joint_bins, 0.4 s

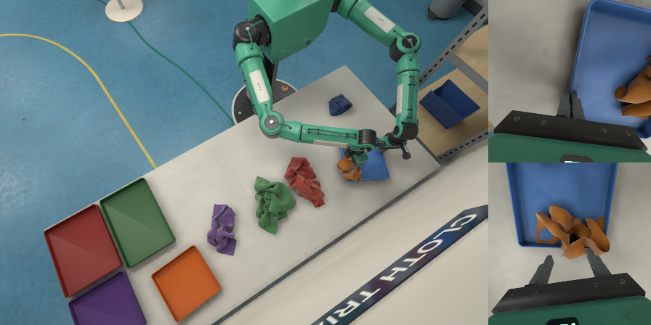R joints 76 18 -74 68 74 -93 -27, 720 -85 874, 2 5 -100, 96 -27 1, 67. L joints 87 13 -107 52 100 -74 10, 762 116 805, -1 -2 -100, -46 -89 2, 4. Torso joints 576. Base. Camera 847 -720 2015, -31 17 -94, 53 85 -1

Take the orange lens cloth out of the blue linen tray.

121 155 136 152 132 142 158 156 128 128 128 128 128 128 128 1 128 128 128 128
